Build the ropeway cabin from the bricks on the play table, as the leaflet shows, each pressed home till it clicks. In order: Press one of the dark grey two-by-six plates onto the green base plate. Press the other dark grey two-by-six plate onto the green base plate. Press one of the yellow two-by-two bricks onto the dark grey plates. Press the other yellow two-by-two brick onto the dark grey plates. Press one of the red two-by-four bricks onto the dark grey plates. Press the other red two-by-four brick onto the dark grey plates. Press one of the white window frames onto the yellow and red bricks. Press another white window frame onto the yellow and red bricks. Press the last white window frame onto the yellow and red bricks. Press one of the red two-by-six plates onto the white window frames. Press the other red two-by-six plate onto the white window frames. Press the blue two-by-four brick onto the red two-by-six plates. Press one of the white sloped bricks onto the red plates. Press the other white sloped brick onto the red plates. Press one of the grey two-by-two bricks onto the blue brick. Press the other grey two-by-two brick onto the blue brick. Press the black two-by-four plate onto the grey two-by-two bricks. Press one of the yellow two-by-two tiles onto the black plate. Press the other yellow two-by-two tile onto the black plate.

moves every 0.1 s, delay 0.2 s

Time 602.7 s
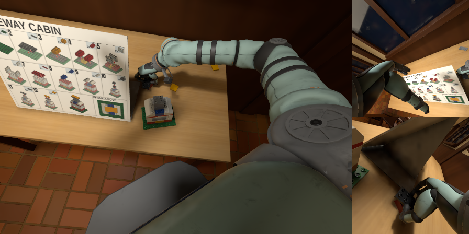C565 R484638351500600500401500516016t514519590i514558592m505537556e574572327 L454525311500600500550500413081t513510603i518411604m503410605e415483234 E470555

hold
hold
hold
Rt499501499
R500499498t499500500i500498500
Rt500499500i500501500
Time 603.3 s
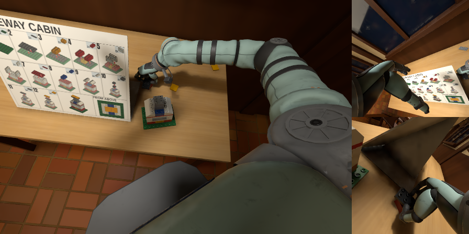C565 R484638350500600500401500516016t514519591i514558592m505537556e574571327 L454525311500600500550500413081t513510603i518411604m503410605e415483234 E470555

hold
Rt500498500i500502500
Rt500497500i500503500
Rt500495500i500504500
Rt498494500i499508499m500500503
Rm500500504
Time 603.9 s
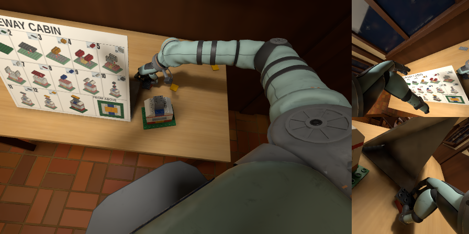C565 R484638350500600500401500516020t514516591i514561592m505537556e574572327 L454525311500600500550500413081t513510603i518411604m503410605e415483234 E470555

Rt499498500m500500505
hold
Rm500500502
hold
R500497499m500500501
R500496499
